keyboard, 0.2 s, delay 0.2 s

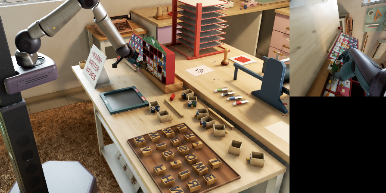R -60 705 1675, 63 71 30, -41 -1 91, 25, tips 15 19 124, 15 73 125, 6 45 63, -10 43 56, -22 42 51. Base. Camera 788, -1 49 87, 100 3 0

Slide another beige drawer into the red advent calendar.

> d3 w1 x15
